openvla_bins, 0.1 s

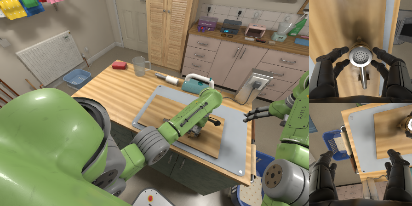R 480 100 558, 0 63 77, -80 -46 38, 126, tips 18 -74 147, 18 74 147, -18 74 147, -18 -74 147. L 229 143 725, 0 65 76, -56 63 -54, 57, tips 19 37 147, 18 -36 147, -18 -37 147, -18 36 146. Base. Camera 727, 0 -65 -76

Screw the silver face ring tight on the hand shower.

128 128 128 128 128 128 255 128 128 128 128 128 128 128 128 128 128 128 128 128 128 128 128 128 128 103 128 124 128 128 132 128 128 132 128 128 124 129 128 128 128
